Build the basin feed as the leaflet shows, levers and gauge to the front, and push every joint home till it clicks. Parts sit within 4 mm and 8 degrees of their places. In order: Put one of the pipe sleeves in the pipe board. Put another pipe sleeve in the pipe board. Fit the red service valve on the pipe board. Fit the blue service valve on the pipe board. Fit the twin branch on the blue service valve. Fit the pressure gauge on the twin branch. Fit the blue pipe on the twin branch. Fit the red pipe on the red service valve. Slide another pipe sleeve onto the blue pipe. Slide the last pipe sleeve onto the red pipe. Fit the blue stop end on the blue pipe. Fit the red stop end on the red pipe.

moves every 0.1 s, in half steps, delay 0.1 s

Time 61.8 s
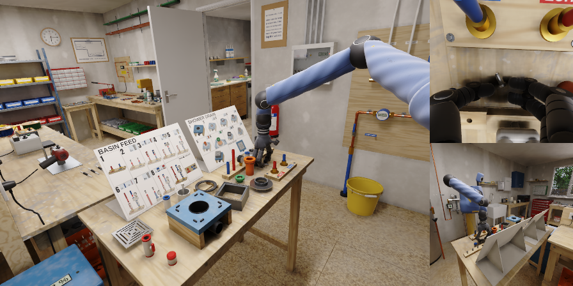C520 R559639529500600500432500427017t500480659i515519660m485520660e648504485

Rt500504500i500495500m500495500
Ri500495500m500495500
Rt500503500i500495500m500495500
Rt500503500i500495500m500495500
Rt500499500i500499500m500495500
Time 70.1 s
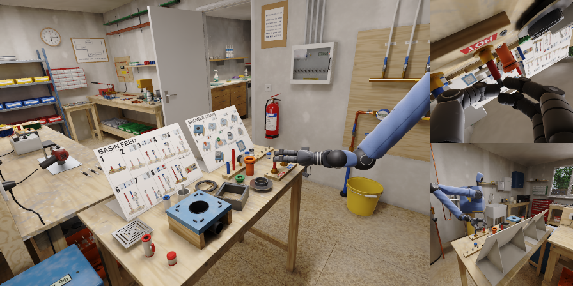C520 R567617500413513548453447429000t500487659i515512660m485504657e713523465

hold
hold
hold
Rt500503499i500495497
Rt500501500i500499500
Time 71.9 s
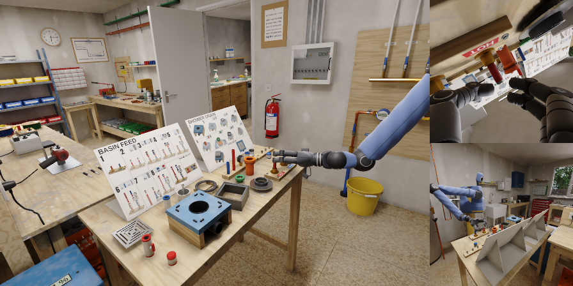C520 R567618500413513548453447429024t500476659i515523660m485522660e713524465

R500472502500500494500
R497460512501498486500e501430484
R491454528499496474500e511416468
R490460544500494464500e512410462
R494470556498492458500e497410470
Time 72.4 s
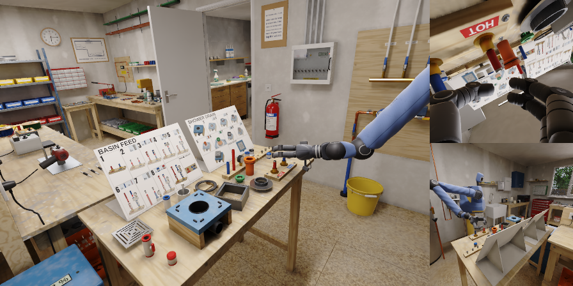C520 R566610505415525547447454428024t500476659i515523660m485522660e715506459

R493482560498490454500e483422481
R495490562498490452500e474440495
R496496558496488454500e452442508
R496498556494486454500e421426519
R494502552494484454500
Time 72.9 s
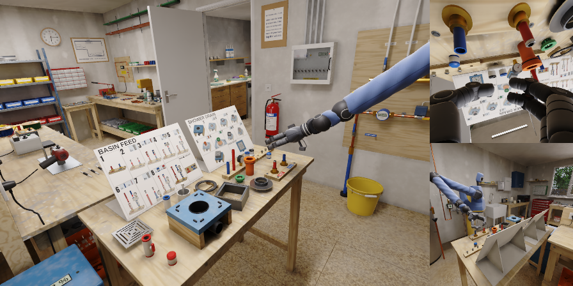C520 R565608521428558538441476423024t500476659i515523660m485522660e706488457

R492502550494484454500
R492506548494482456500
R490508550492480458500
R488510552492480458500
R488512552490480458500e370488541
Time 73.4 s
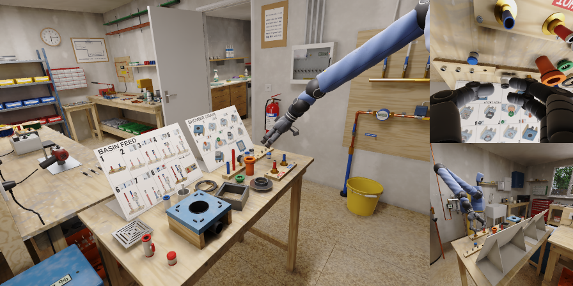C520 R564611535452585523449494414024t500476659i515523660m485522660e676472464

R490514550488478459500e386518547
R494516554488478461500e396544554
R496520558488478461500e387560557
R491526560486476461500e369574559
R488532558485478465500e362588556
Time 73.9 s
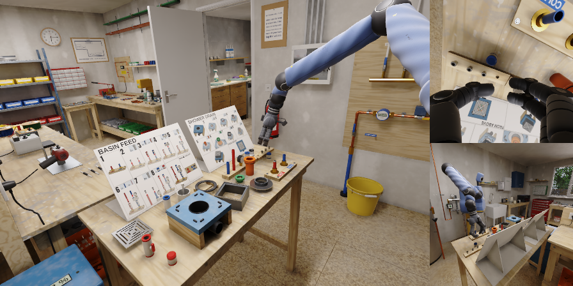C520 R563617550482598505467498406024t500476659i515523660m485522660e647481476

R488540550485480469500e366598550
R492542536489486478500e388592539
R499536518495492488500e429566525
R504522506
R506506500
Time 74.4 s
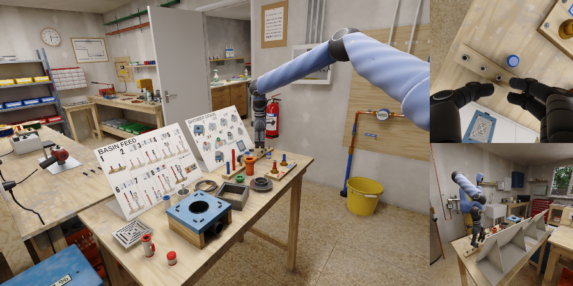C520 R561627560501600492479493403024t500476659i515523660m485522660e628497484

hold
R500498498
hold
hold
hold
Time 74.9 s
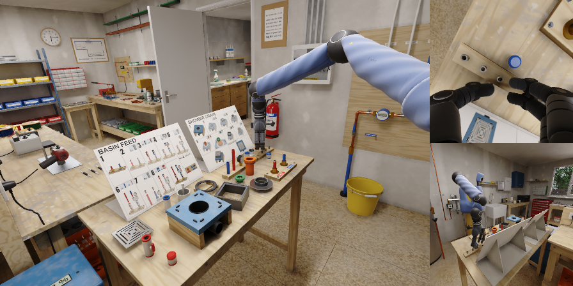C520 R561628560502600493479494402024t500476659i515523660m485522660e627497484

R506494498
hold
hold
hold
R502506496
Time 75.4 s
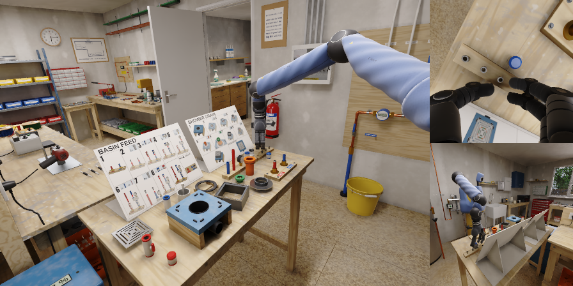C520 R561628560501600493479494402024t500476659i515523660m485522660e627497484

R504514496500500498500
R506522498
R506526500
R504522500
R502512498
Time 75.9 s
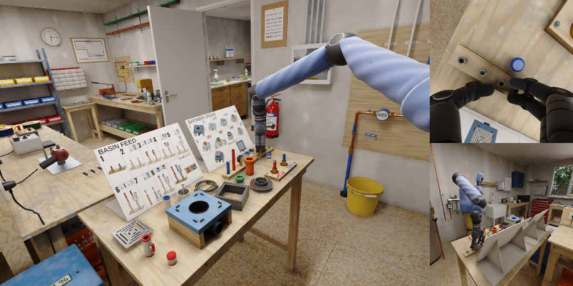C520 R562634560503600493479494402024t500476659i515523660m485522660e626500485

R502504498
hold
hold
hold
Rt500506500i500495500m500495500
R502498496
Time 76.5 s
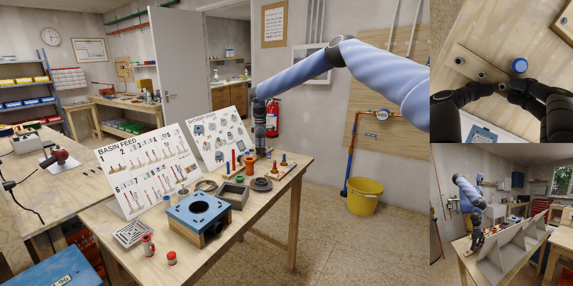C520 R562635560502600493479494402022t500477659i515522660m485521660e626501485

Rt500506500i500495500
Rt500504500i500495500m500495500
Ri500495500m500495500
Rt500503500i500495500
Rt500503500i500495500m500495500
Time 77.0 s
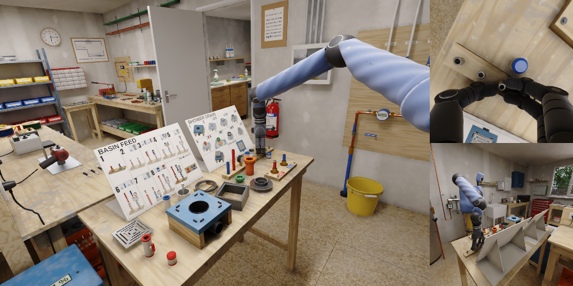C520 R562635560502600493479494402008t500483659i515515660m485514660e626501485

Rt500499500i500500499m500495501
Rm500495500
R502498498t500500499i500499499m500499500
Rt500504498i500496499m500499498
Rt500507497i500494498m500498498
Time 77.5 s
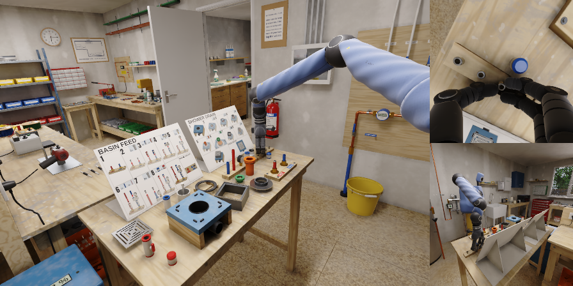C520 R562635560502600493479494402005t500483658i515514660m485509660e626501485

Rt500508496i500493497m500496497
hold
R502494498t500506497i500492497
R502490500
R502484500t500505498m500499500
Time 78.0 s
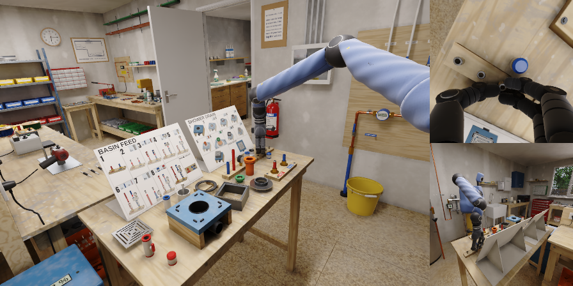C520 R562635560502600493479494402001t500487657i515514661m485505657e626501485

R502480498500498500500i500491496
R502472494500496500500
R505462486500490500500
R514450465500478502500
R522444443500464502500
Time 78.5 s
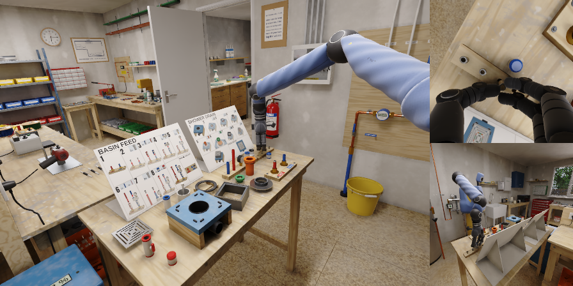C520 R563627557503600494488494401000t500487658i515514661m485505657e629493482

R533448431500454500500
R537458429500448500500
R539468432498446500500
R537470433498446500500
R537472431498446500500
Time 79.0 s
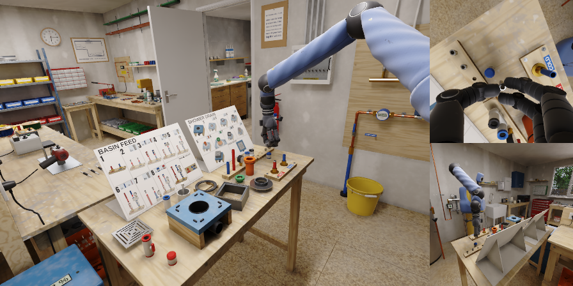C520 R572617539505600496534495406000t500487658i515514661m485505657e639473473

R537474428498446500500
R535478423498448500500
R535484423498454500500
R531490435498466500500
R524498451500478500500
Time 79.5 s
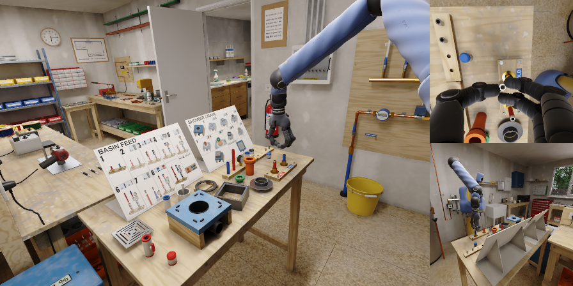C520 R581613520507600499571495430000t500487658i515514661m485505657e646459462

R513508469498488500500e508506504
R507514484
hold
hold
Rt500505498i500490495
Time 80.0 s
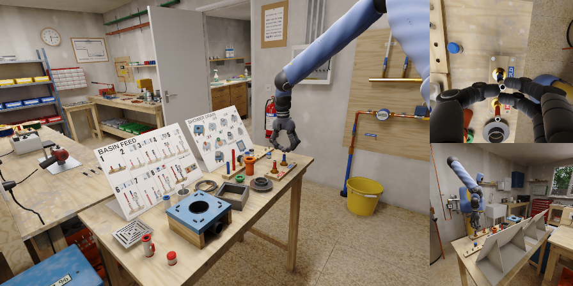C520 R583615516507600498574494434000t500487658i515514661m485505657e648459462

hold
R500498498
R500502500500500494500
R498506500500500490500
R498506500502500492500
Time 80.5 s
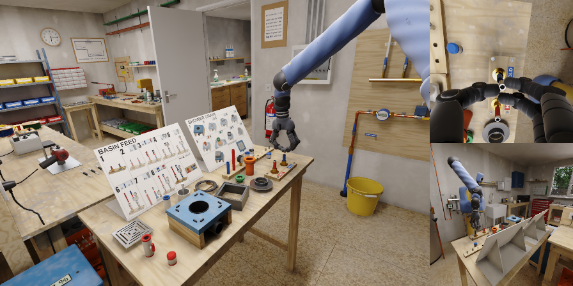C520 R583616517510599498574491433000t500486658i515514661m485505657e644459463

R500506498502500496500
R504504498
R504502498
R504502498
R502504498
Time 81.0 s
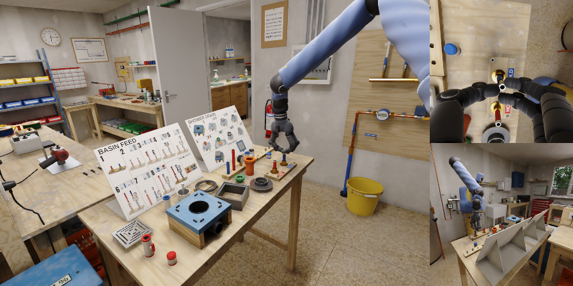C520 R583618517512599499574490433000t500486658i515514661m485505657e642460463

R500504498
R500504498
R502504498
R502504498
R502504498
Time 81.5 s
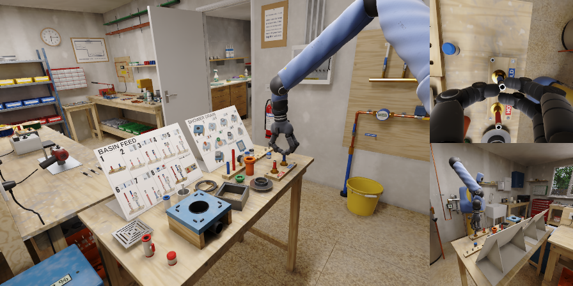C520 R583620517512599499574490433000t500486658i515514661m485505657e641461464

R500502498
R500500498
hold
hold
hold
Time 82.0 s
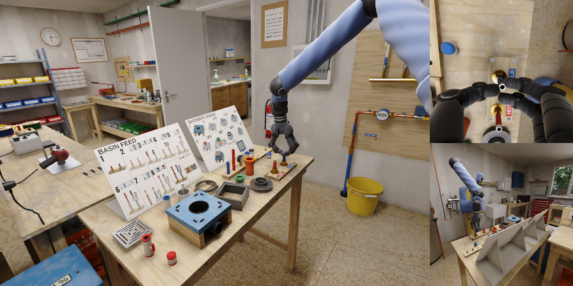C520 R583620517512599499574490433000t500486658i515514661m485505657e641462465

R502500498t500502499i500495497
R504502498t500501500i500499500
Rt500498500i500501500m500502500
R502496498t500497500i500503500m500503500
R502486498t500495500i500503499m500505500
R500474496t500492500i500507499m500512501
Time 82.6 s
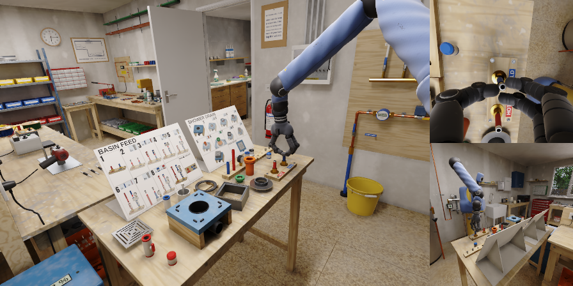C520 R583621517512599499574490433005t500484658i515516661m485506657e641461464

R500462496t500491500i500508499m500514502
R500458496t500495500i500505499
R502464498i500502500m500507502
R502476498
R500486498m500502501
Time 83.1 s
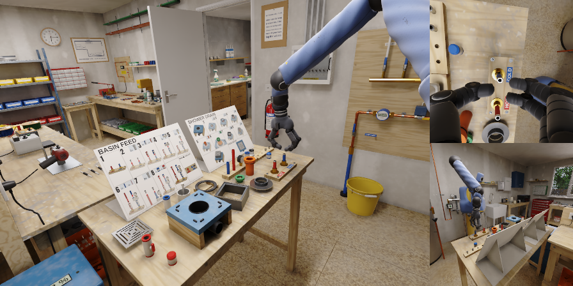C520 R583612516512599499574491433023t500476658i515523660m485521659e643457461

hold
R502496498
hold
Rt500500501m500501501
Rt500492508i500507507m500508507
Rt500472519i500528518m500529518
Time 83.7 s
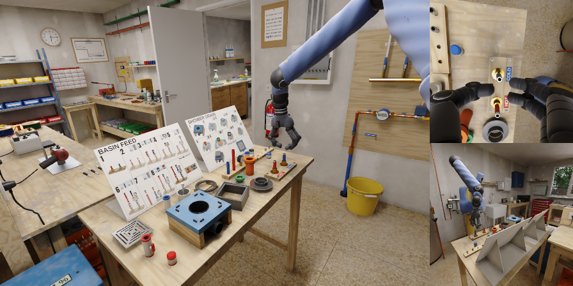C520 R583611516512599499574490433024t500476659i515523660m485522660e643456460

Rt500453520i500546519m500546519
Rt500444511i500554512m500554512
Rt500461502
Rt500476497
Rt500490497i500511497m500512497
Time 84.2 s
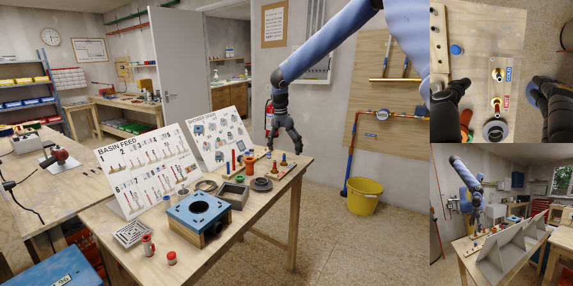C520 R583611516512599499574490433144t500415679i515582680m485582680e643456460

Ri500507498
R498496496t500503499i500500498m500500498
R489488488500502500500t500512499i500490499m500489499
R475478477500504500500t500513500i500489500
R454474456500508502500t500511500i500489500m500489500
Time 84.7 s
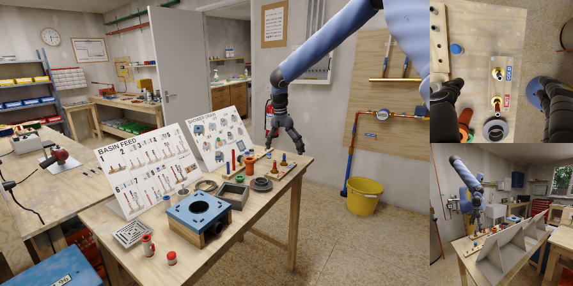C520 R581610515512599499573490433142t500417677i515582678m485581678e642455460

R437474437502512502500t500508500i500489500m500488500
R425476429502516500500t500506500i500489500m500488500
R419480427502518500500t500505500i500489500m500488500
R419486425502518502500t500506500i500489500m500488500
R421488423502520502500t500507500i500489500m500488500
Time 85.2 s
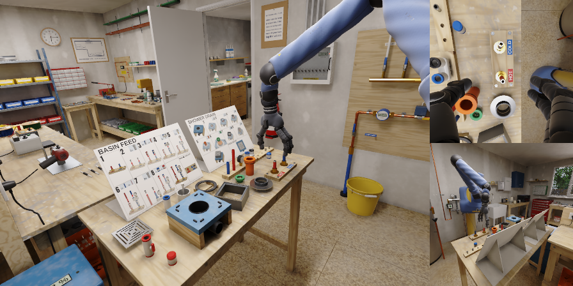C520 R562605498511599500564493423114t500428677i515566678m485565678e637456460

R423490423500520502500t500508500i500489500m500488500
R423490425500522504500t500508500i500489500m500488500
R423490425502524504500t500509500i500488500m500488500
R421492421502524502500t500509500i500488500m500488500
R419494423502524502500t500509500i500488500m500488500
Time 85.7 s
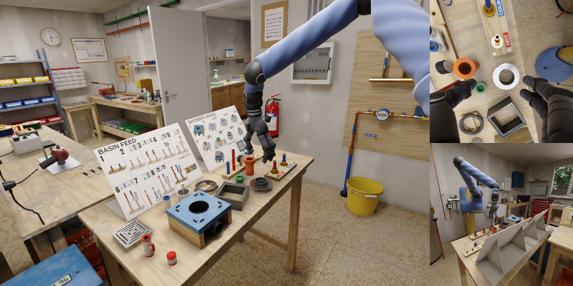C520 R540602478509600500547496412085t500440677i515549678m485547678e627461464

R417496424500526504500t500509500i500488500m500488500
R417494424500526504500t500510500i500488500m500488500
R419492423502526504500t500511500i500489500m500495500e430526507
R419492421502526504500t500512500i500494500m500495500e424522501
R419494419500526504500t500512500i500496500e422522499
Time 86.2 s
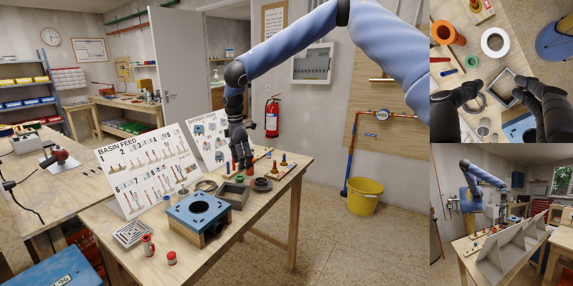C520 R518602457507600500524499403055t500455677i515532678m485532678e609467466

R419496421500528504500i500499500m500499500
R421498421500528504500t500507498i500493498m500493498
R421500423500526504500t500504500i500499500m500499500
R421500425502526504500t500508498i500495499m500495499
R421502425502526504500t500515496i500491498m500491498
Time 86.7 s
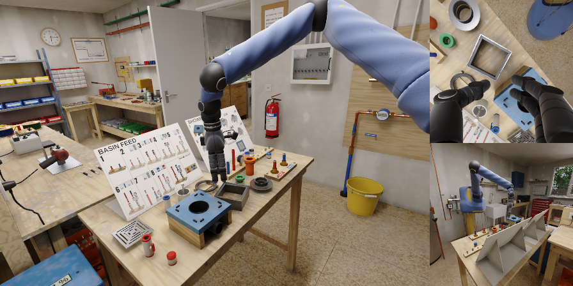C520 R495602436505600500499500400038t500467676i515528678m485528677e586469461

R419502423500524504500t500501500i500502500m500502500
R421500423500524506500m500505501
R421496423500522506500
R423498423498522504500i500504501
R421502425498522504500
